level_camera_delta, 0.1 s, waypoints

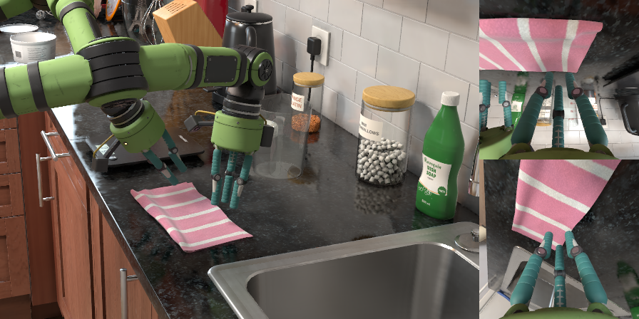R -7 545 1180, -14 97 -19, 4 19 98, 24. L -105 545 1285, 50 83 25, -76 28 58, 24. Camera 594, 1 37 93, 100 -3 0

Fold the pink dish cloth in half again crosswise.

R472505532506501506500 L482498447500500500500
